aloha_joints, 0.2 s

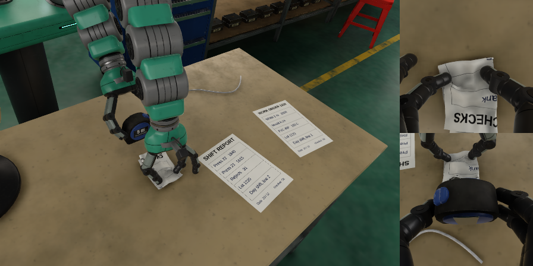R joints -32 12 5 30 61 -12 58, 683 -22 68, 71 -14 -69, -19 -98 1, 65, tips 0 -42 145, 12 40 146, -12 41 147. L joints -3 24 -11 8 4 22 95, 815 -37 18, 20 -2 -98, -33 -94 -5, 54, tips 0 25 145, 12 -66 147, -12 -26 146. Camera 1099 -372 602, -39 60 -70, 74 66 14
[-0.056, 0.413, -0.199, 0.138, 0.067, 0.380, 1.655, 0.43, 0.000, 0.025, 0.145, 0.012, -0.066, 0.147, -0.012, -0.026, 0.146, -0.561, 0.214, 0.080, 0.528, 1.062, -0.217, 1.004, 0.52, 0.000, -0.042, 0.145, 0.012, 0.040, 0.146, -0.012, 0.041, 0.147]

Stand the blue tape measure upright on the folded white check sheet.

[-0.056, 0.415, -0.201, 0.138, 0.060, 0.378, 1.661, 0.43, 0.000, 0.026, 0.145, 0.012, -0.066, 0.147, -0.012, -0.025, 0.146, -0.564, 0.215, 0.105, 0.525, 1.019, -0.221, 0.979, 0.40, 0.000, -0.018, 0.141, 0.012, 0.020, 0.143, -0.012, 0.024, 0.144]
